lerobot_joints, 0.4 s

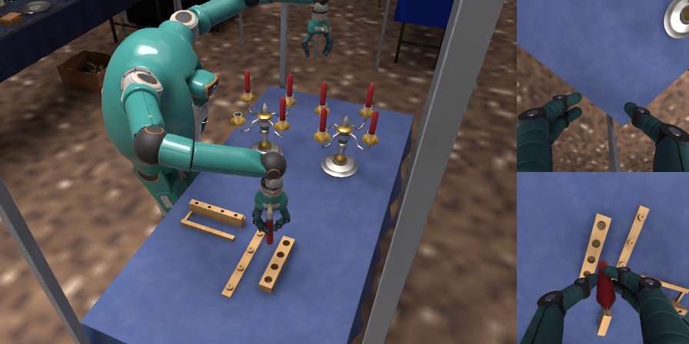R joints 73 87 -76 84 -80 78 7, 448 -492 933, -2 1 -100, -99 -10 2, 9, tips 0 -14 145, 12 9 145, -12 15 147. L joints 89 71 -70 72 -82 95 -136, 532 393 1048, 0 0 -100, -92 -39 0, 60, tips 0 39 145, 12 -38 147, -12 -38 147. Torso joints 486. Base. Camera 550 -1329 1883, -12 74 -66, 99 14 -2
{"right_j1.pos": 73.1, "right_j2.pos": 87.3, "right_j3.pos": -75.7, "right_j4.pos": 84.3, "right_j5.pos": -79.6, "right_j6.pos": 77.9, "right_j7.pos": 6.8, "right_grip.pos": 7, "right_thumb_x.pos": 0.0, "right_thumb_y.pos": -14.1, "right_thumb_z.pos": 144.6, "right_index_x.pos": 11.5, "right_index_y.pos": 8.9, "right_index_z.pos": 145.3, "right_middle_x.pos": -11.5, "right_middle_y.pos": 14.9, "right_middle_z.pos": 146.5, "left_j1.pos": 89.4, "left_j2.pos": 71.5, "left_j3.pos": -70.5, "left_j4.pos": 71.8, "left_j5.pos": -82.1, "left_j6.pos": 95.5, "left_j7.pos": -136.4, "left_grip.pos": 48, "left_thumb_x.pos": 0.0, "left_thumb_y.pos": 39.2, "left_thumb_z.pos": 145.2, "left_index_x.pos": 11.5, "left_index_y.pos": -37.8, "left_index_z.pos": 146.6, "left_middle_x.pos": -11.5, "left_middle_y.pos": -37.8, "left_middle_z.pos": 146.7, "t1.pos": 485.5, "forward.pos": 0.0, "left.pos": 0.0, "turn_left.pos": 0.0}

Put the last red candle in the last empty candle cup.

{"right_j1.pos": 81.0, "right_j2.pos": 86.6, "right_j3.pos": -75.1, "right_j4.pos": 97.5, "right_j5.pos": -78.2, "right_j6.pos": 83.9, "right_j7.pos": 18.4, "right_grip.pos": 0, "right_thumb_x.pos": 0.0, "right_thumb_y.pos": 7.9, "right_thumb_z.pos": 133.6, "right_index_x.pos": 11.5, "right_index_y.pos": -4.1, "right_index_z.pos": 139.3, "right_middle_x.pos": -11.5, "right_middle_y.pos": -6.0, "right_middle_z.pos": 136.5, "left_j1.pos": 89.4, "left_j2.pos": 71.5, "left_j3.pos": -70.4, "left_j4.pos": 71.9, "left_j5.pos": -82.1, "left_j6.pos": 95.5, "left_j7.pos": -136.3, "left_grip.pos": 48, "left_thumb_x.pos": 0.0, "left_thumb_y.pos": 39.4, "left_thumb_z.pos": 145.2, "left_index_x.pos": 11.5, "left_index_y.pos": -38.2, "left_index_z.pos": 146.6, "left_middle_x.pos": -11.5, "left_middle_y.pos": -38.2, "left_middle_z.pos": 146.8, "t1.pos": 485.4, "forward.pos": 0.0, "left.pos": -0.2, "turn_left.pos": 0.0}
